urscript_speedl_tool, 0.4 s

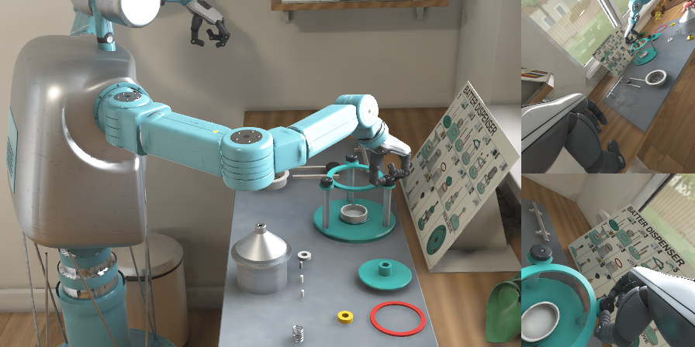R 258 738 1411, -1 100 0, 90 1 44, 10, tips 16 29 106, 18 63 107, 6 44 71. L -157 591 1976, -1 100 0, -95 0 30, 20, tips 17 -23 106, 17 -71 108, 6 -44 74. Base. Camera 865, -1 45 89, 100 3 0

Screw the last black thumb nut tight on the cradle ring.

speedl(in_tool([0.001, -0.005, -0.001, -0.01, 0.01, 1.93]), a=5) # right
rq_move(255) # right
set_thumb([0.000, 0.000, 0.000]) # right
set_index([0.000, -0.002, 0.000]) # right
set_middle([0.000, 0.000, -0.007]) # right
speedl(in_tool([0.000, 0.000, 0.000, 0.00, 0.00, 0.00]), a=5) # left
rq_move(201) # left
set_thumb([0.000, 0.000, 0.000]) # left
set_index([0.000, 0.000, 0.000]) # left
set_middle([0.000, 0.000, 0.000]) # left
set_base([0.000, 0.000, 0.000])
